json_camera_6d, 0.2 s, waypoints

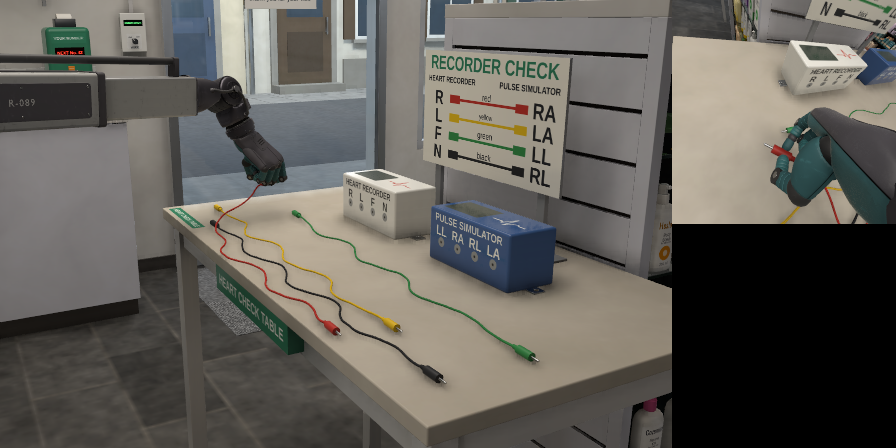R -165 -85 1668, -15 81 56, 92 32 -22, 0, tips 18 37 104, 20 58 104, 7 33 71, -8 29 65, -17 31 57. Base. Camera 1270, 0 -96 -27
{"arm": {"position": [-0.165, -0.085, 1.668], "rotation": [0.354, -0.488, 0.798, 0.923, 0.317, -0.217], "gripper": 0.000, "thumb": [0.018, 0.037, 0.104], "index": [0.020, 0.058, 0.104], "middle": [0.007, 0.033, 0.071], "ring": [-0.008, 0.029, 0.065], "little": [-0.017, 0.031, 0.057]}, "base": [0.000, 0.000, 0.000]}

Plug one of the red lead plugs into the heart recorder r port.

{"arm": {"position": [-0.101, -0.069, 1.615], "rotation": [0.683, -0.424, 0.595, 0.723, 0.505, -0.471], "gripper": 0.000, "thumb": [0.019, 0.043, 0.100], "index": [0.021, 0.051, 0.100], "middle": [0.007, 0.033, 0.071], "ring": [-0.008, 0.029, 0.063], "little": [-0.016, 0.031, 0.057]}, "base": [0.000, 0.000, 0.000]}
